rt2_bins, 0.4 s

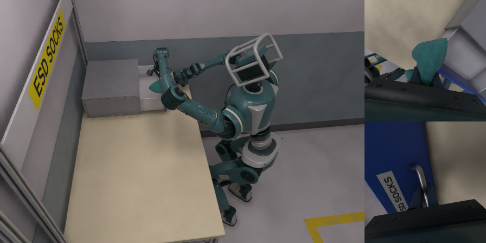R 568 18 881, 59 57 -57, -40 -41 -82, 12. L 461 201 1039, 0 0 -100, 92 -39 0, 19. Base. Camera -316 1117 1993, 40 -58 -71, -80 -60 3

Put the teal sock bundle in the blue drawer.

0 88 88 128 128 128 128 255 128 128 128 128 128 128 224 128 128 128
